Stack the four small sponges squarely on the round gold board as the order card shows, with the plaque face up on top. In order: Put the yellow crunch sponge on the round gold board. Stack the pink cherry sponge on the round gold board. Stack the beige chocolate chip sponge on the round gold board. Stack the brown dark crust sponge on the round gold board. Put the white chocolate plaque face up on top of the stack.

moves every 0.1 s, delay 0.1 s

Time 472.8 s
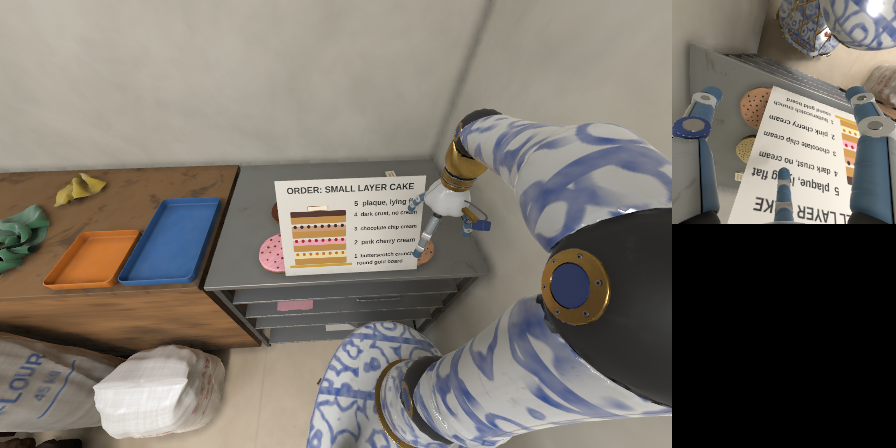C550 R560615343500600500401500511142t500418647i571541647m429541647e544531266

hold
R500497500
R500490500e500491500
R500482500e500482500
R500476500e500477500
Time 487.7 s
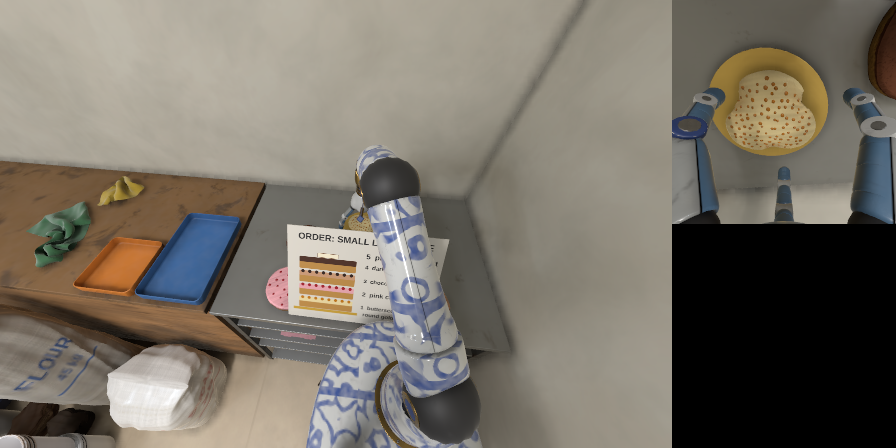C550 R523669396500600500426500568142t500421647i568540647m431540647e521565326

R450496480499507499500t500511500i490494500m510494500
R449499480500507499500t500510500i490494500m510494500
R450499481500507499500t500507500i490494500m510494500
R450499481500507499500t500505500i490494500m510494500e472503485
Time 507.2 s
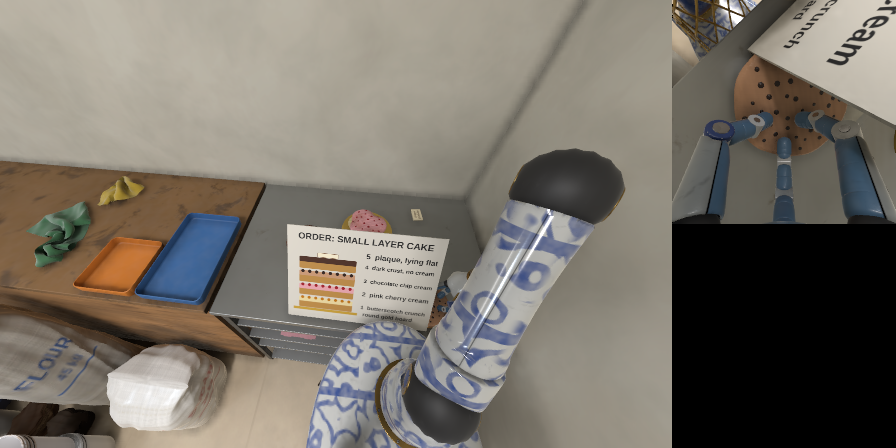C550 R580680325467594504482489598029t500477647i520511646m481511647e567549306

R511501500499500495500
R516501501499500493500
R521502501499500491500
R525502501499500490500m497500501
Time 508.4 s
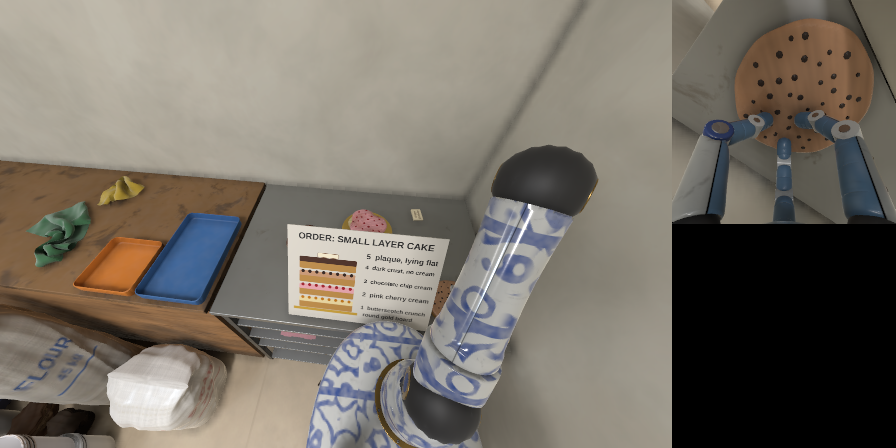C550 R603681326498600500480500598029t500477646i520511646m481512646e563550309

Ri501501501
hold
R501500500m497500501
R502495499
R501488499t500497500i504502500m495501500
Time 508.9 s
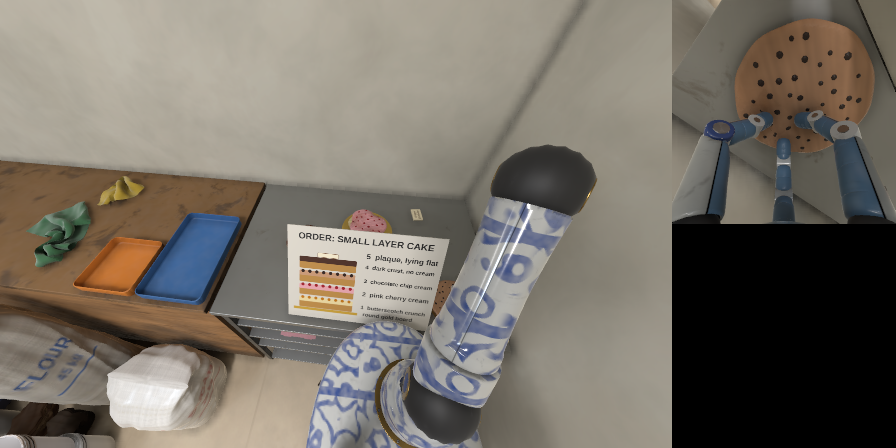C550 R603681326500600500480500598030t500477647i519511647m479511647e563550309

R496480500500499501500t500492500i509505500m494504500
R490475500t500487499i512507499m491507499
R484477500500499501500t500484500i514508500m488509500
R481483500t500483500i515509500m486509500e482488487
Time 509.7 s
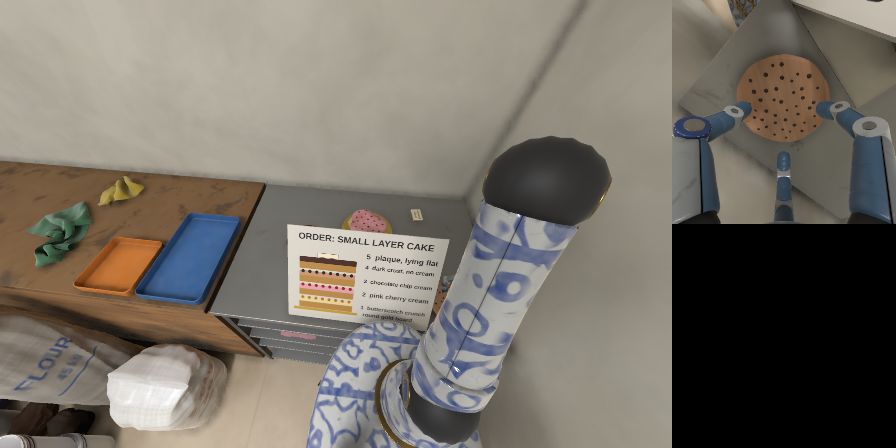C550 R595669325498600501479499598081t500451647i542524647m458524647e553541300

Rt500481499i516509499m484509499
R500500500t500482499i516509499m484509499
Rt500484497i516509496m484509496
Rt500485495i516509494m485509494
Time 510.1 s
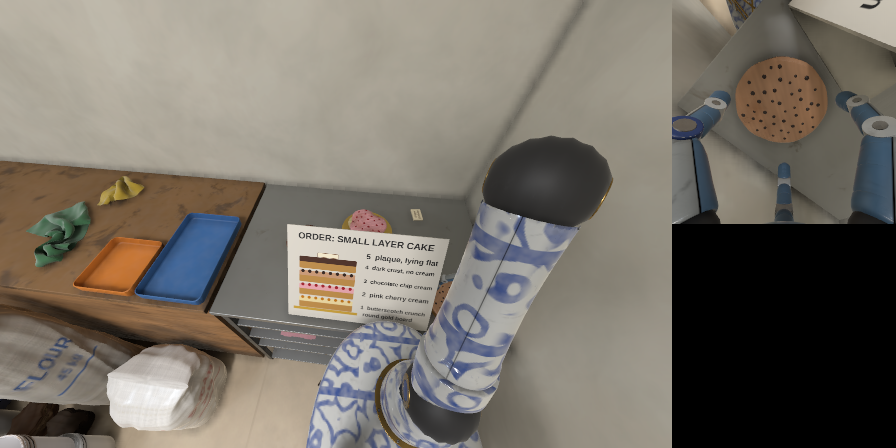C550 R594668325497600501479499598134t500424647i564537647m436537647e552541300

Rm490506494
Rt500493496
hold
Rt500499499
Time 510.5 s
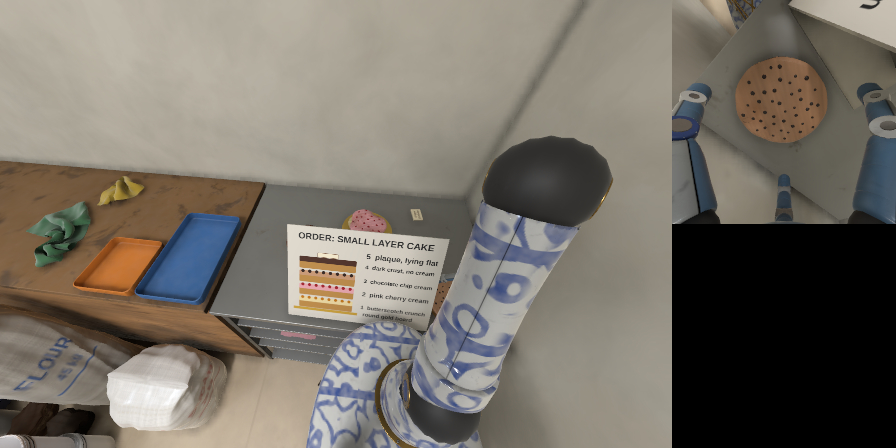C550 R594668325497600501479499598142t500409642i579545641m422546641e552541300

hold
R500503500
R499510500
R499519501
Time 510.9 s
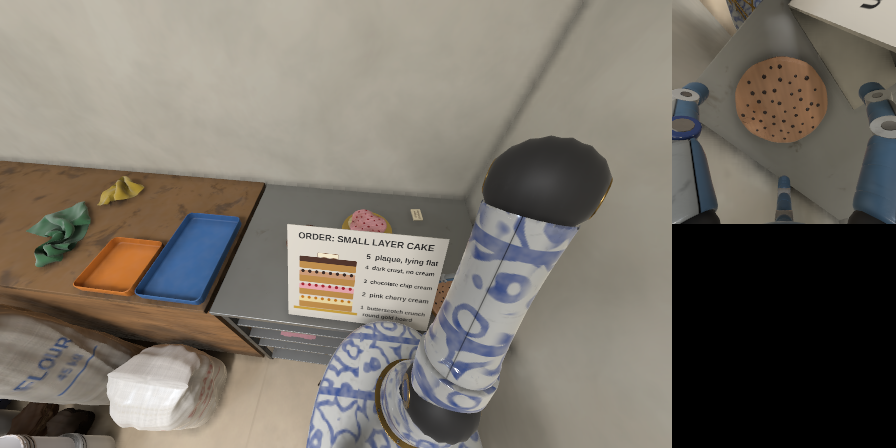C550 R594668325497600501479499598142t500408641i580546641m421546640e553541300

R499526501
R499528501
R499525500
R499520499
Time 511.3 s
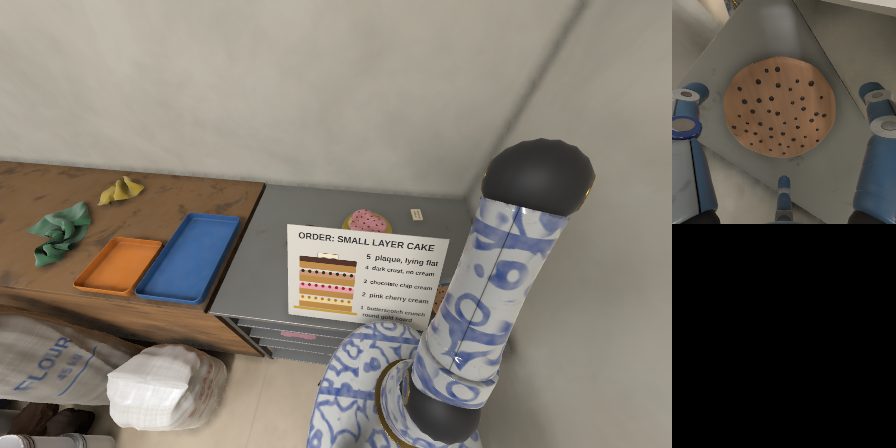C550 R594678326497600500479499598142t500408641i580546641m421546640e557546307

R499514499
R499508500
hold
hold
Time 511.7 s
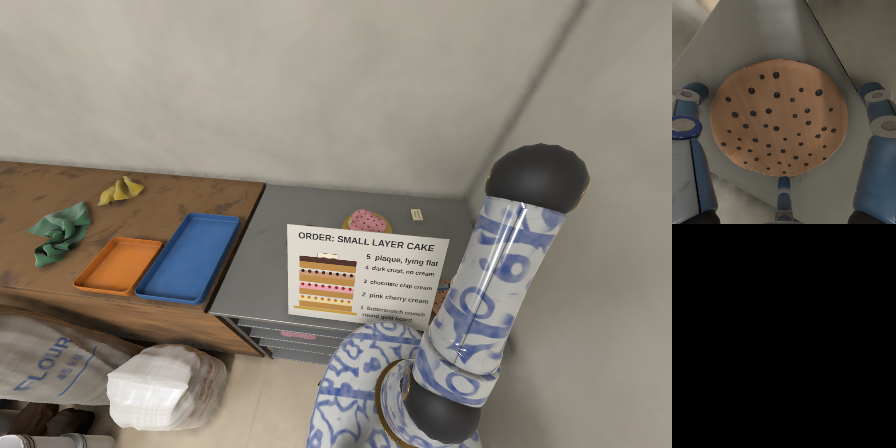C550 R593685326497600500479499598142t500408641i580546641m421546640e561550310

R500500500t500502502i497499502
Rt500508505i492496505m505497504
Rt500512505i488493505m509495506
Rt500512504i489493504m509494506
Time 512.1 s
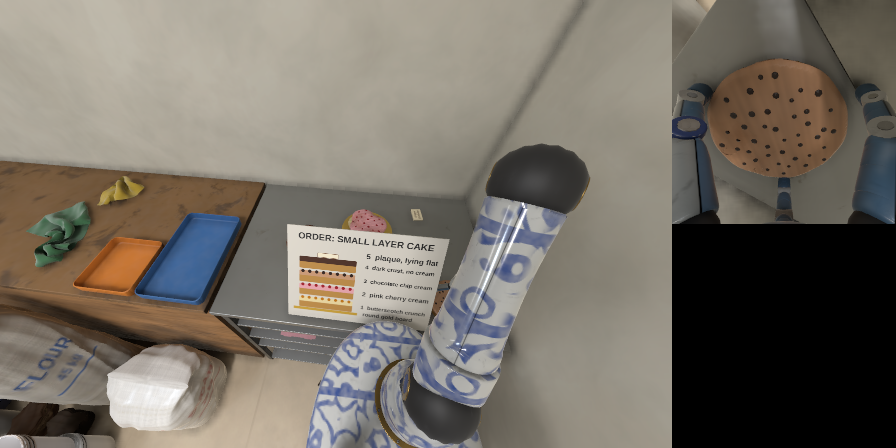C550 R593685326497600501479499598142t500413644i576544644m422545642e562550310

Ri491495502m510494503
Ri494497501m509495502
Rt500503501i495497501m506497501
Rt500505500i495497500m505497500
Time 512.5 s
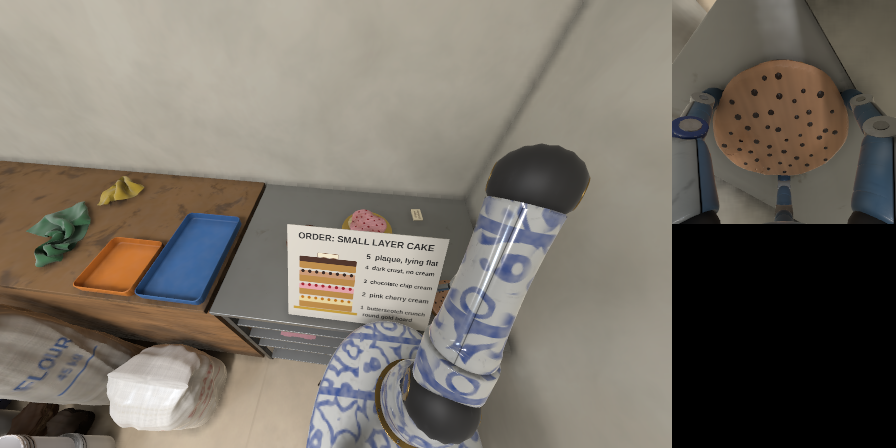C550 R594685326497600501479499598139t500421646i565538646m433539646e562550310

Rt500504500m505497500
Rt500504500
Rt500505501m504497501
hold
Rt500503501i495497501m506496501
Rt500512503i482490503m518489503
Rt500522503i470483501m530483502
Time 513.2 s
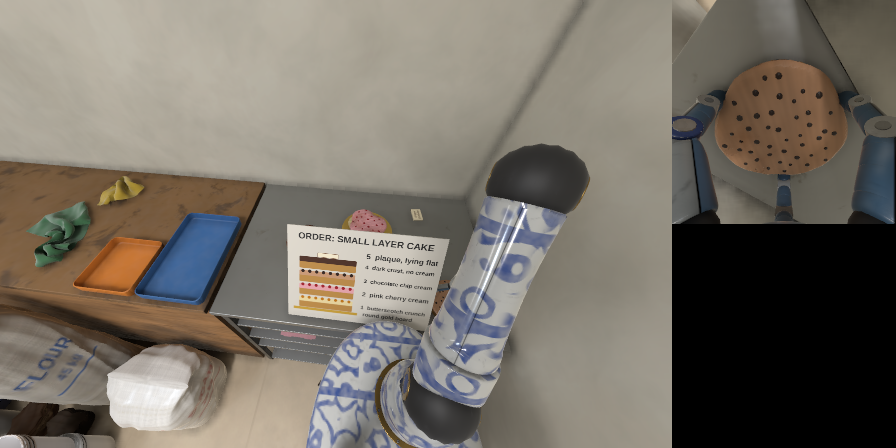C550 R594685326497600501479499598131t500426646i563536646m436537646e562550310

Rt500525502i468482499m532482500
Rt500517500i479488498m523487499
R500501500t500511498i490494498m512493498
Rt500509498i495497498
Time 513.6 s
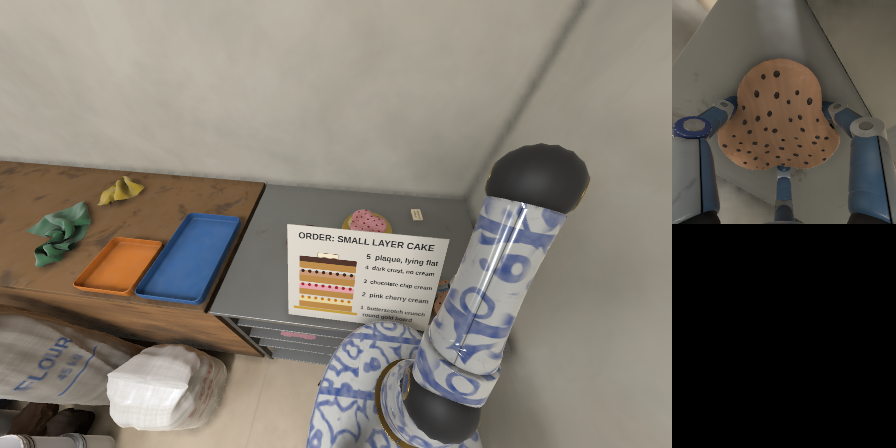C550 R594685326498600501479499598090t500440649i542524648m455526648e561550310

Rm505498498
R500500499t500507499i496498499
R500499499t500505499i497498499m503499499
R500495499
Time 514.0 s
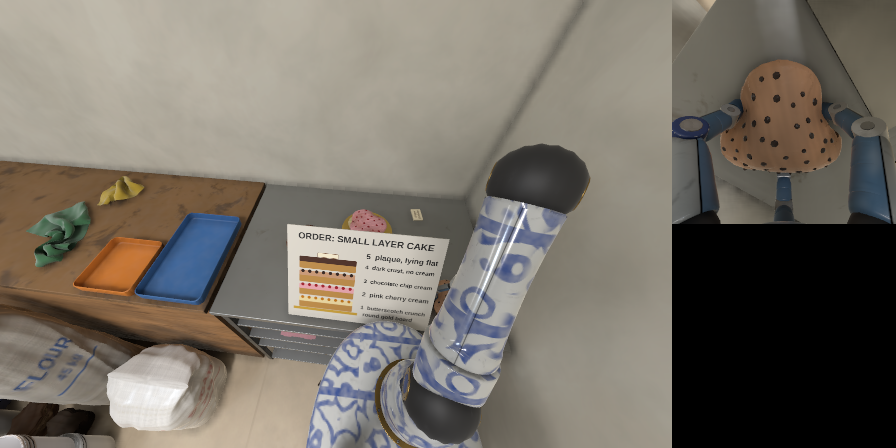C550 R594685326497600501479499598082t500447647i540523647m459524646e562550310

R499490500t500503500i497498500m502498500
R499486500i498498500m502498500
R500482500m502499500
R500477500t500503500i498498500m502499500
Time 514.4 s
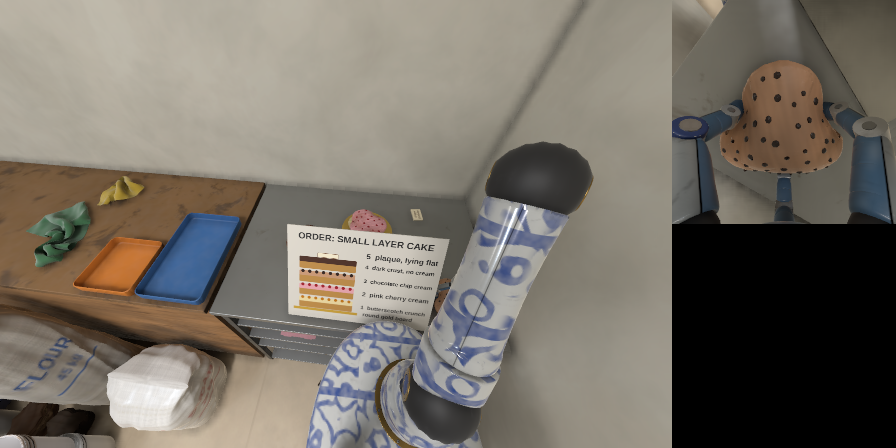C550 R593682325497600501479499598084t500447647i541524647m458524646e560548308

R500475500
R500476500t500502500i497499500
R500482500
R500490500m502499500
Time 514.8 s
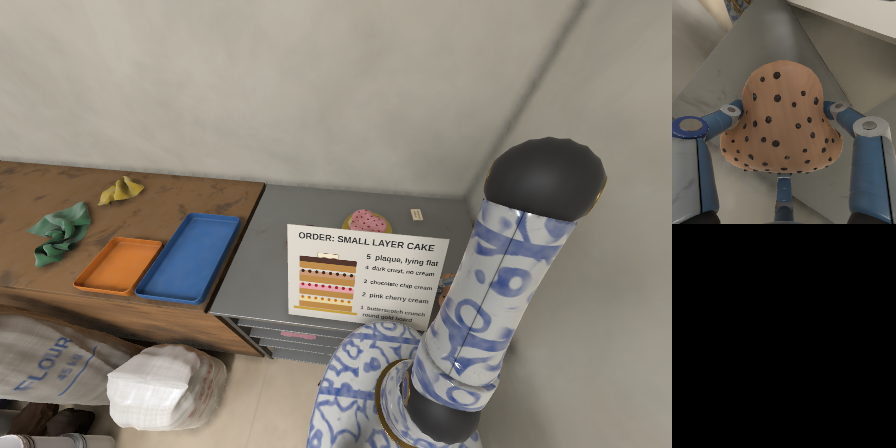C550 R593673325497600501479499598085t500447647i542524647m457525646e554543302

hold
Ri498498500
hold
R501498503
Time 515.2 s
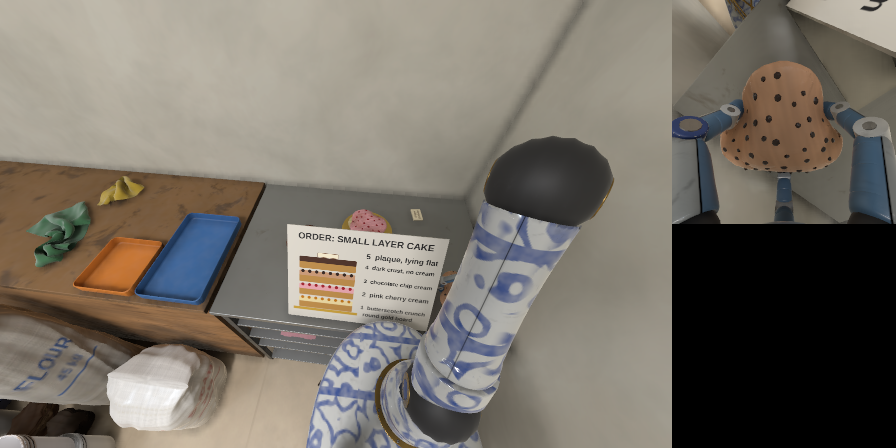C550 R593670325497600501479499598085t500446647i542525647m457525646e553542300

R502493509e494501504
R503488517
R504483525500500499500
R505482531
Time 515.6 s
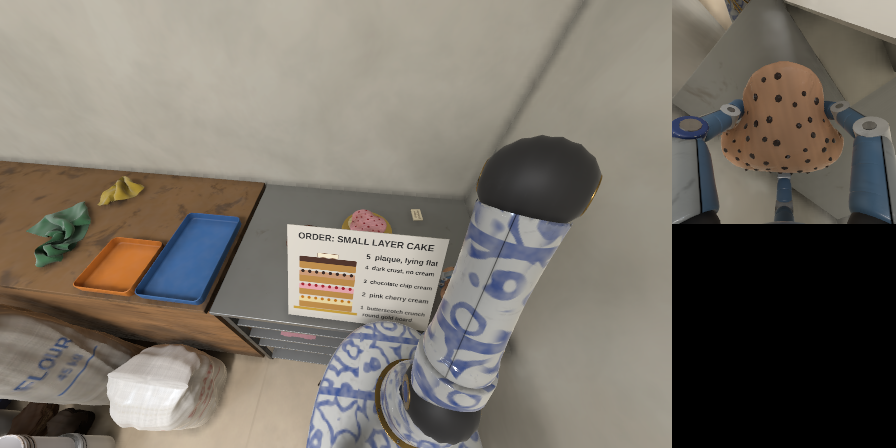C550 R594668328497600501479499598086t500446647i543525647m457525646e551542301

R507481539
R508483546
R506489553
R499495555
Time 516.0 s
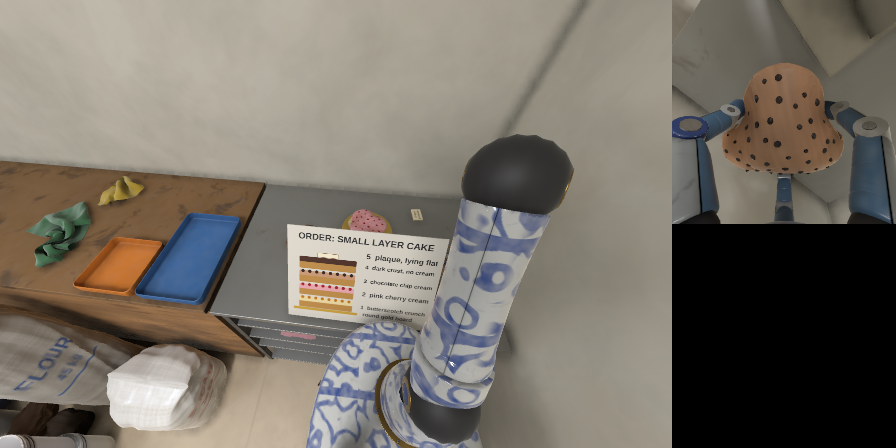C550 R597660343498600500479499598086t500446647i543525647m457525646e549545306

R484499552
R469500544
R457500536501500499500e476508511
R452500529e472505507
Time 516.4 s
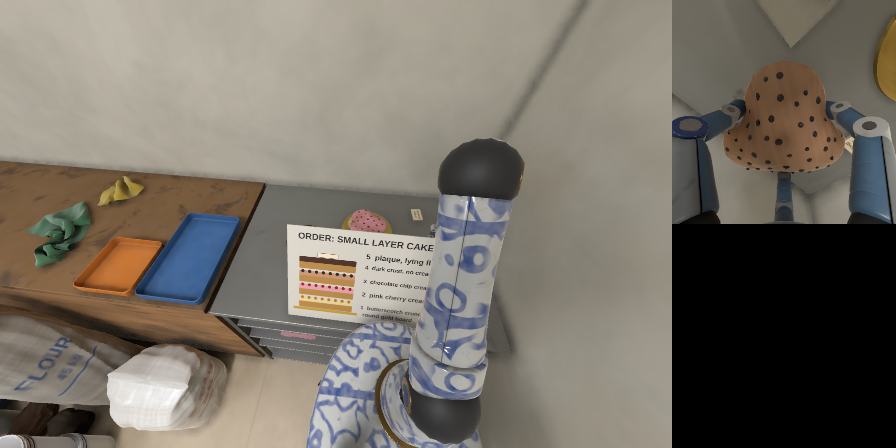C550 R591659366498600500479500598086t500446647i543525647m457525646e546551316

R450500526
R449500524
R448499525
R448499526
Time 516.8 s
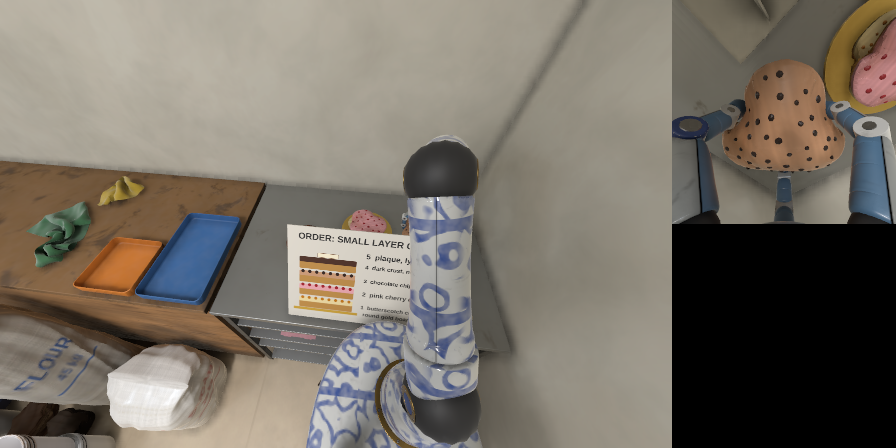C550 R573659377499600500479500598086t500446647i543525647m457525646e535554319

R449500526500499500500
R450501526
R450503525e476517509
R454507524501500500500
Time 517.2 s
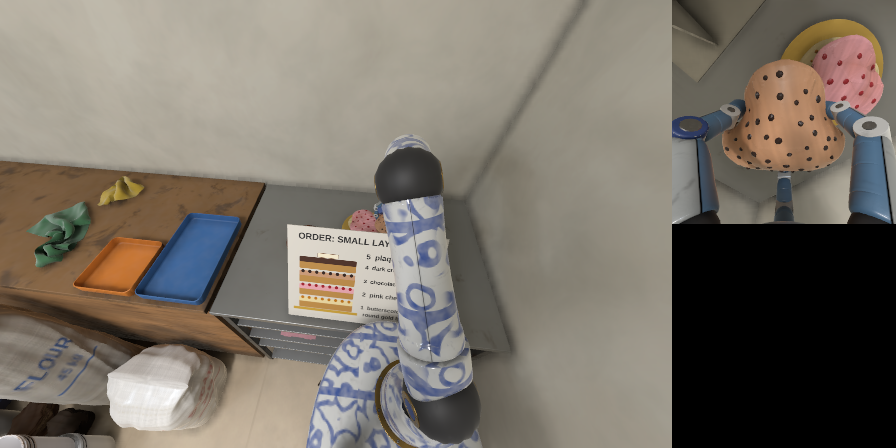C550 R549659389499600499478500598086t500446647i543525647m457525646e526558321

R463514520
R475519515
R486521510500500500500
R492519505
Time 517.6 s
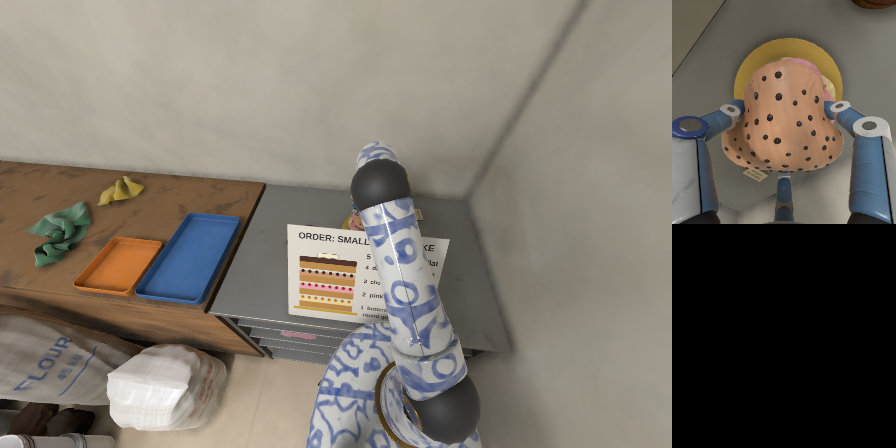C550 R533665398500600500478500598086t500446647i543525647m457525646e519567326

R497515502501500500500
R500510501t500501500i498499500m501499500
Rt500492502i507504502m492504502
Rt500482501i519511501m481511501
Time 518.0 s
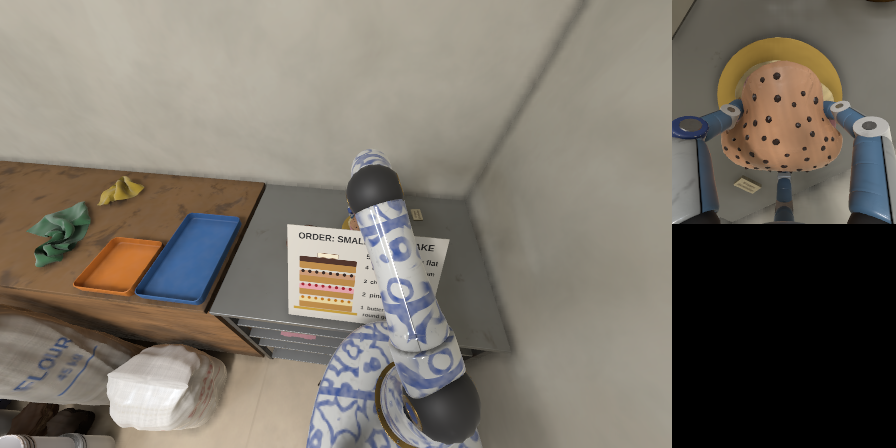C550 R531671400500600500478500598086t500446647i543525647m457525646e518571329

R500499500t500480500i523514499m477513500
Rt500484499i519511498m481511498
Rt500489498i510506498m490505498
Rt500494499m497501499
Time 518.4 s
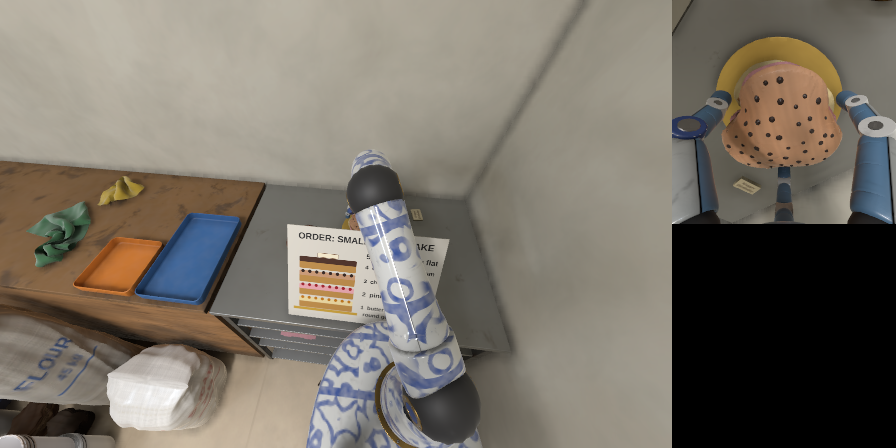C550 R531672400500600500478500598129t500427648i562536648m437537648e518571329

hold
Rt500501500m501500500
hold
hold
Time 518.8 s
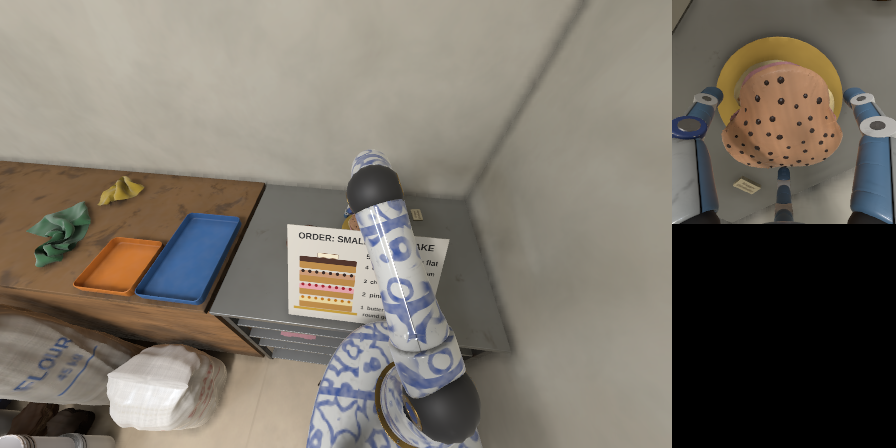C550 R531672400500600500478500598142t500421647i569540647m432540647e518571329

hold
R499489500t500495499i504502499m496502499
R497478499t500490496i509505496m491505496
R489469496t500488494i510506494m489506494
R478468493500501500500
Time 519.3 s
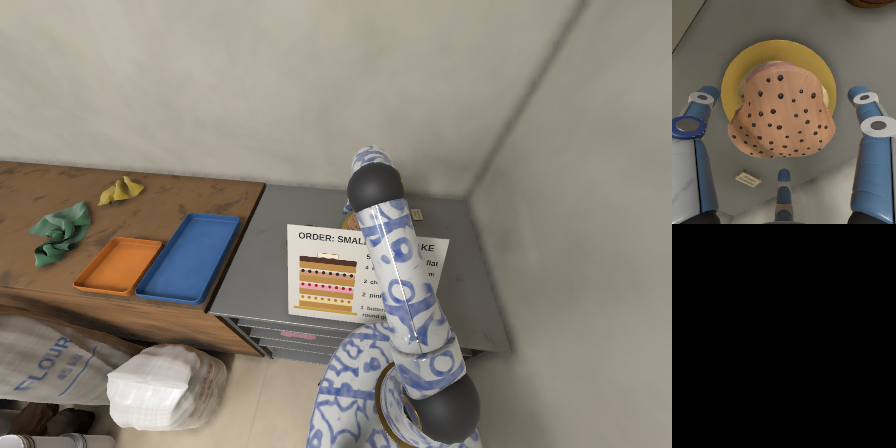C550 R530666399500600500478500598142t500414644i574543645m426543645e518569327

R463474489499505500500
R452484486499509500500
R448492485500511500500e472497483
R448496486500511500500
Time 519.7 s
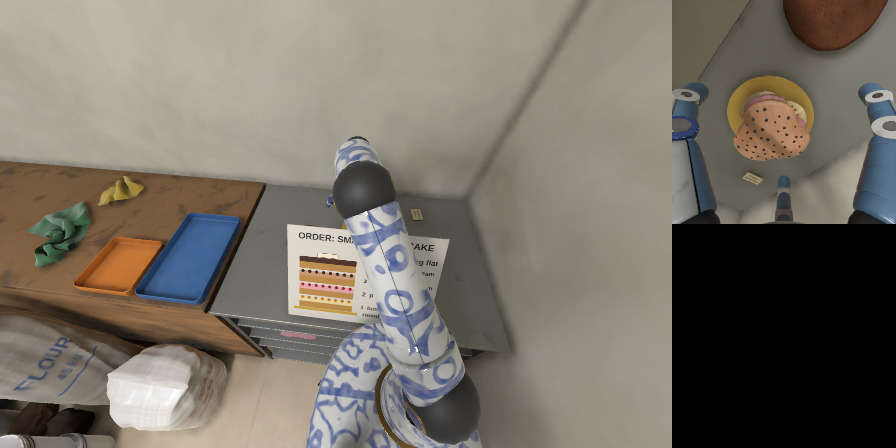C550 R513656395500600500487500599142t500408640i579546641m420546641e512563320

R446500486500511500500
R444502486500511500500
R445506485500512500500
R448511486499511500500
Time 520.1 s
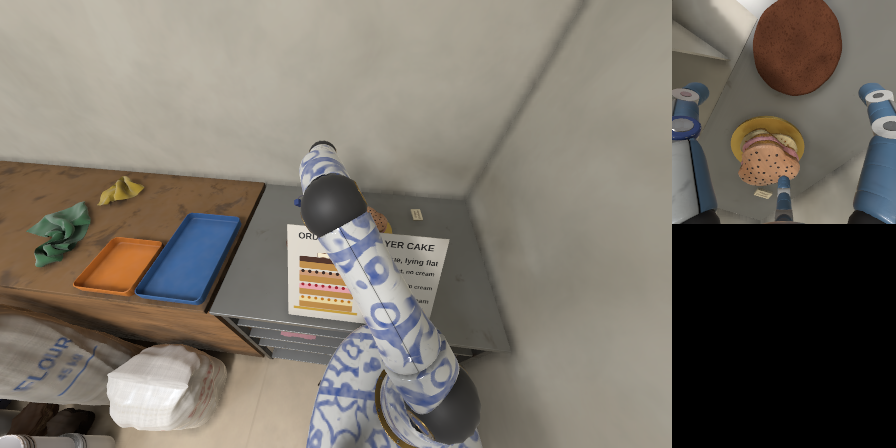C550 R493656390501600500502500600142t500408640i579546641m420546641e500564314

R459518490500511501500
R470522494500511501500
R483522496500511501500
R491520497500510500500
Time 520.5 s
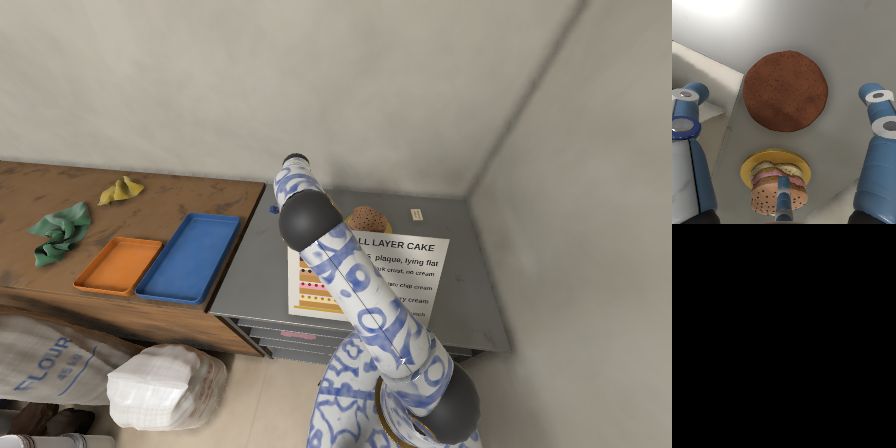C550 R474664385501600500521500598142t500408640i579546641m420546641e492570312

R497512499500507500500e493507499
Re496503498
hold
hold
